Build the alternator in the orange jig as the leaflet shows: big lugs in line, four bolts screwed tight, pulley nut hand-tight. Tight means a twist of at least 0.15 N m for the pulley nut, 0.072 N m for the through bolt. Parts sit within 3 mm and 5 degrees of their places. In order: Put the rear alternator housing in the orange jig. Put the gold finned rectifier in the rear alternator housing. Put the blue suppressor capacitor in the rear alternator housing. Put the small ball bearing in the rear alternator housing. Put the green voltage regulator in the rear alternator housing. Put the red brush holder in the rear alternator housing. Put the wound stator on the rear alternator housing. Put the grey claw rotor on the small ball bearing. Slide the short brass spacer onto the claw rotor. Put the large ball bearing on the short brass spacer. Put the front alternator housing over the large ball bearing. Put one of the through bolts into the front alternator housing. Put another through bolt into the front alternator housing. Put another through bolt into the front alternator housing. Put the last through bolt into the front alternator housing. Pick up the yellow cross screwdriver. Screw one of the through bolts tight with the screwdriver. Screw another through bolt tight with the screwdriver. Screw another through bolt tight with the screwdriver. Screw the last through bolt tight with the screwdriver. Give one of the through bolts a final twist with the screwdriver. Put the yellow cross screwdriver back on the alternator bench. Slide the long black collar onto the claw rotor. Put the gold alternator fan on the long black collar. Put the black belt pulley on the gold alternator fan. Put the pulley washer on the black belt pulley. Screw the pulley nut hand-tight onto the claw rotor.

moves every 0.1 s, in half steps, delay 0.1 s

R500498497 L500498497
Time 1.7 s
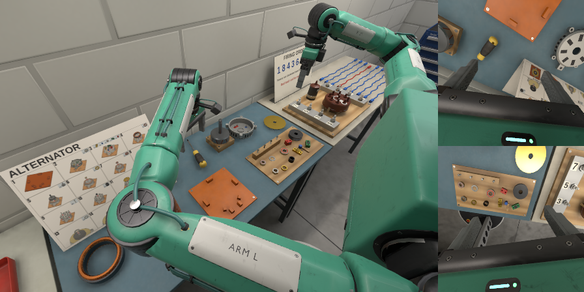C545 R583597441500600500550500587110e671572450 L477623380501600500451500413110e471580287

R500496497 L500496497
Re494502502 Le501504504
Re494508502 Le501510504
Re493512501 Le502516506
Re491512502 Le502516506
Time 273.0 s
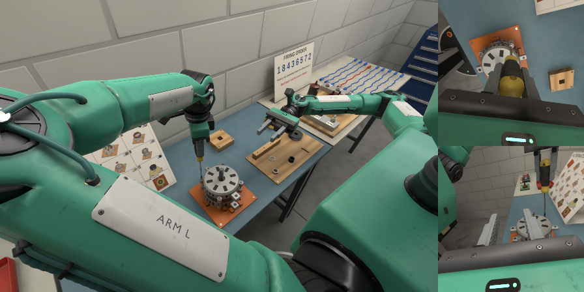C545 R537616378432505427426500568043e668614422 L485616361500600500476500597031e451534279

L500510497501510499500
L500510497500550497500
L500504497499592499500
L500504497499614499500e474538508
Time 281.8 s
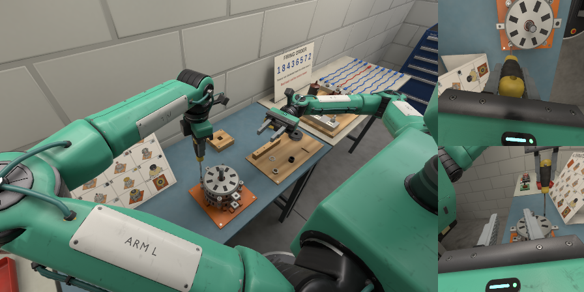C545 R537616378432505427426500568043e668614422 L484616361499600499554500416031e439556281

L501498499503384500500
L501496499503382500500e511474497
L500498497500384500500
L500498497500384500500e516470502
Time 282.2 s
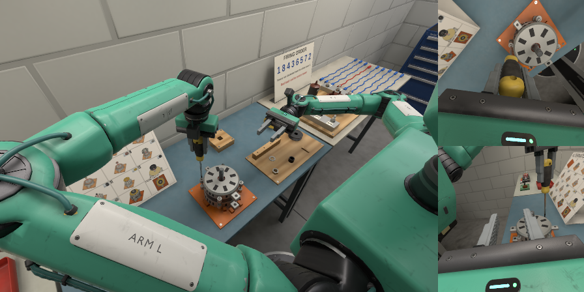C545 R537616378432505427426500568043e668614422 L485616361500600500599500487031e441551280

L501498499501382501500
L503498497501382501500
L502498496501382501500e520468500
L500498497501384501500
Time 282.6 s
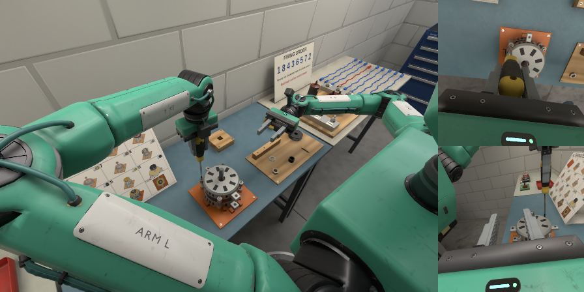C545 R537616378432505427426500568043e668614422 L485617361501600500574500567031e444545279

L501498499500384500500
L501498499500384500500e524464505
L501498499500392500500
L500496497501430501500
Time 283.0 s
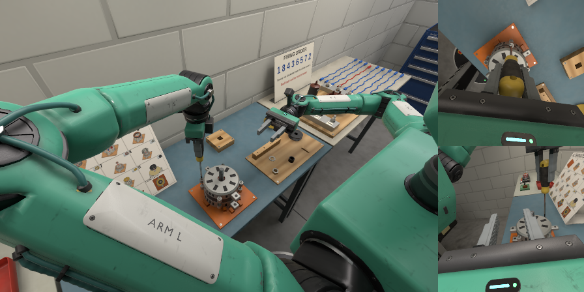C545 R537616378432505427426500568043e668614422 L485617361501600500497500600031e449537279

L500498497500474500500
L500498497500496500500
hold
L501500499
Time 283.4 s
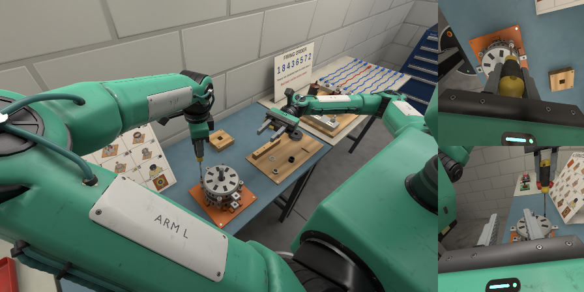C545 R537616378432505427426500568043e668614422 L485617361501600500477500597031e451534279

L501506499
L500512497500508500500
L500510497500548500500
L500506497500592500500e480532505
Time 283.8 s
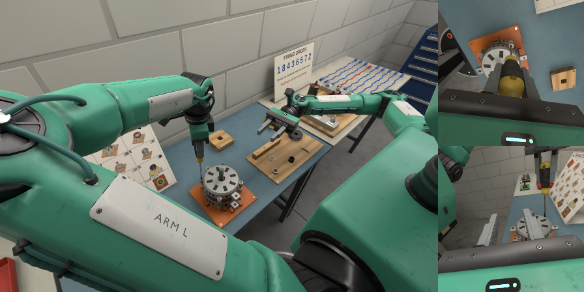C545 R538616378432505427426500568043e668614422 L485618361501600500483500599031e450535279

L499506496499616499500
L497506497499620499500
L499506496499620499500e477540505
L499506496500618497500
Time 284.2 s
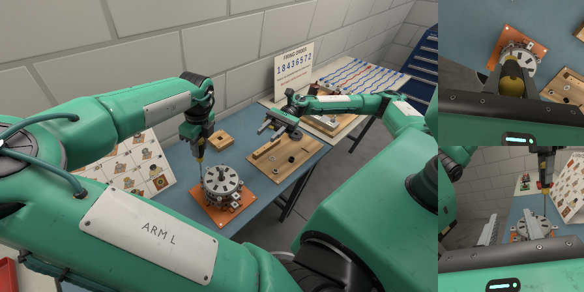C545 R537616378432505427426500568043e668614422 L485618361500600499561500579031e446542280

L499506496500618497500e482534504
L500506497499620499500
L500506497500620500500
L500506497499620499500e486534505
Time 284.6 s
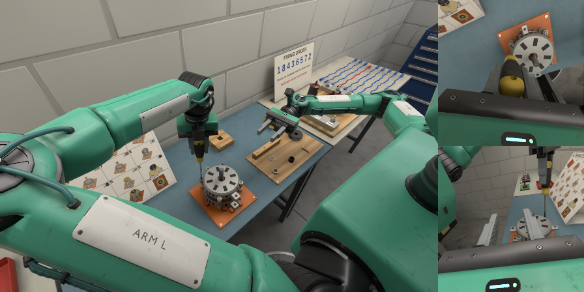C545 R537616378432505427426500568043e668614422 L485618361500600499600500505031e442548280

L497506497500620497500
L500506497499620499500e487530504
L500506497499620499500
L500506497499620499500e490528507
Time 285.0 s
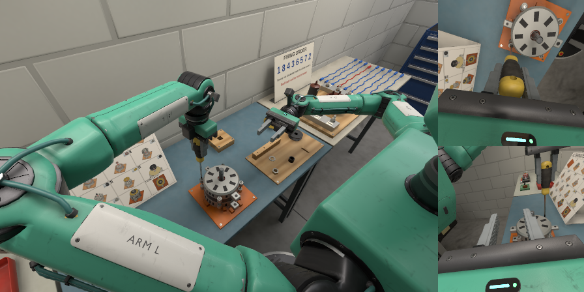C545 R537616378432505427426500568043e668614422 L485618361499600499558500419031e439555281

L500504497499618499500
L500504497499620499500e490526504
L500504497499620499500
L500504497499620499500
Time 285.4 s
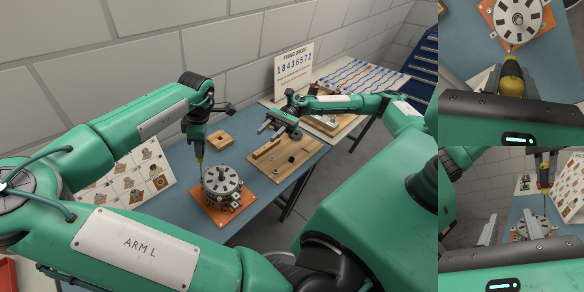C545 R537616378432505427426500568043e668614422 L485618361499600500475500403031e437560282

L500504497499620499500e493526504
L500504497499618499500
L500504497499620499500e494520503
L500502497499612499500
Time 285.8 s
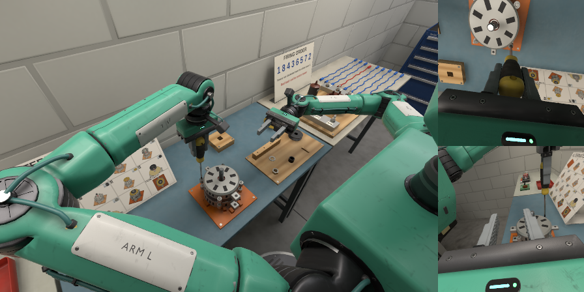C545 R537616378432505427426500568043e668614422 L484618361499600500410500457031e436565282

L500496497500568500500
L500490497500512500500
L500488497500450500500
L500494497501406501500e506480500
